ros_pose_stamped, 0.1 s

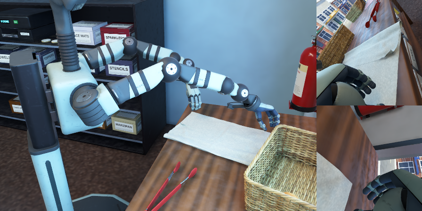R 734 -368 57, 13 -44 -89, 99 11 9, 28, tips 12 19 105, 17 59 105, 3 60 105, -11 60 102. L 563 -56 44, -1 -10 -99, 21 97 -10, 28, tips 12 -19 105, 17 -60 105, 4 -60 105, -11 -60 102. Camera -61 -1083 673, 36 81 -46, 91 -42 -4
right_pose: {position: {x: 0.7341, y: -0.3685, z: 0.0566}, orientation: {x: 0.656, y: 0.716, z: -0.124, w: 0.203}}
right_gripper: {position: 0.0278}
right_thumb: {thumb_x: 0.0124, thumb_y: 0.0191, thumb_z: 0.1046}
right_index: {index_x: 0.0175, index_y: 0.0594, index_z: 0.1053}
right_middle: {middle_x: 0.0029, middle_y: 0.0595, middle_z: 0.1054}
right_ring: {ring_x: -0.0107, ring_y: 0.0599, ring_z: 0.1020}
left_pose: {position: {x: 0.5627, y: -0.0559, z: 0.0445}, orientation: {x: -0.103, y: -0.993, z: 0.051, w: 0.000}}
left_gripper: {position: 0.0284}
left_thumb: {thumb_x: 0.0124, thumb_y: -0.0189, thumb_z: 0.1045}
left_index: {index_x: 0.0175, index_y: -0.0599, index_z: 0.1053}
left_middle: {middle_x: 0.0035, middle_y: -0.0600, middle_z: 0.1054}
left_ring: {ring_x: -0.0106, ring_y: -0.0603, ring_z: 0.1022}

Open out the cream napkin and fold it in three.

right_pose: {position: {x: 0.7442, y: -0.3722, z: 0.0429}, orientation: {x: 0.606, y: 0.745, z: -0.138, w: 0.244}}
right_gripper: {position: 0.0276}
right_thumb: {thumb_x: 0.0126, thumb_y: 0.0189, thumb_z: 0.1046}
right_index: {index_x: 0.0174, index_y: 0.0588, index_z: 0.1053}
right_middle: {middle_x: 0.0030, middle_y: 0.0591, middle_z: 0.1053}
right_ring: {ring_x: -0.0106, ring_y: 0.0594, ring_z: 0.1019}
left_pose: {position: {x: 0.5657, y: -0.0550, z: 0.0363}, orientation: {x: -0.099, y: -0.994, z: 0.048, w: 0.001}}
left_thumb: {thumb_x: 0.0125, thumb_y: -0.0187, thumb_z: 0.1045}
left_index: {index_x: 0.0174, index_y: -0.0600, index_z: 0.1053}
left_middle: {middle_x: 0.0036, middle_y: -0.0601, middle_z: 0.1054}
left_ring: {ring_x: -0.0105, ring_y: -0.0601, ring_z: 0.1022}
